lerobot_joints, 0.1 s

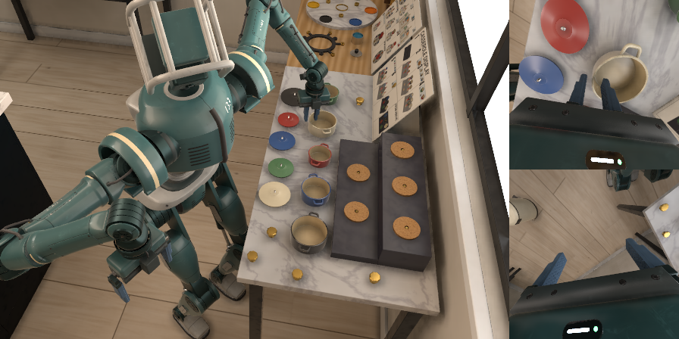R joints 43 92 -9 126 -67 116 -140, 275 -381 350, 0 0 -100, 0 100 0, 110. L joints 58 128 -104 122 86 -46 -49, 110 533 71, 0 0 -100, 66 75 0, 27. Torso joints 425. Base. Camera 737 -598 1216, -41 52 -75, 78 63 1
{"right_j1.pos": 43.3, "right_j2.pos": 91.7, "right_j3.pos": -9.2, "right_j4.pos": 125.7, "right_j5.pos": -67.4, "right_j6.pos": 116.3, "right_j7.pos": -139.7, "right_grip.pos": 100, "left_j1.pos": 57.6, "left_j2.pos": 127.7, "left_j3.pos": -104.2, "left_j4.pos": 121.6, "left_j5.pos": 86.4, "left_j6.pos": -45.8, "left_j7.pos": -48.7, "left_grip.pos": 25, "t1.pos": 425.0, "forward.pos": 0.0, "left.pos": 0.0, "turn_left.pos": 0.0}

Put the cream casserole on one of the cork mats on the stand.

{"right_j1.pos": 43.3, "right_j2.pos": 91.8, "right_j3.pos": -9.3, "right_j4.pos": 125.7, "right_j5.pos": -67.3, "right_j6.pos": 116.1, "right_j7.pos": -139.8, "right_grip.pos": 100, "left_j1.pos": 57.4, "left_j2.pos": 126.2, "left_j3.pos": -106.5, "left_j4.pos": 121.1, "left_j5.pos": 84.4, "left_j6.pos": -43.5, "left_j7.pos": -47.1, "left_grip.pos": 27, "t1.pos": 424.9, "forward.pos": -0.1, "left.pos": -0.2, "turn_left.pos": 0.0}
